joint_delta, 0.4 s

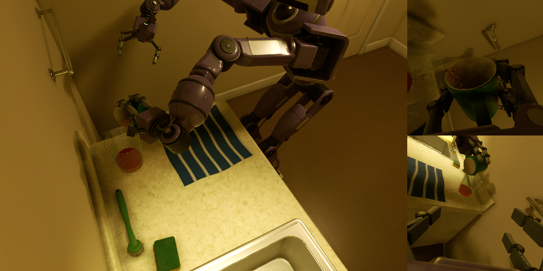R joints 97 94 -65 105 -35 25 -76, 691 -153 203, 53 77 -35, 83 -40 39, 128. L joints 136 18 129 63 134 108 -31, 803 129 213, 35 -90 -26, -8 -31 95, 76. Torso joints 379. Camera 857 833 932, -26 -56 -79, -91 42 0

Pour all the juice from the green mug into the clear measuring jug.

R495499500500502498496500 L505411422626555489268490 T503
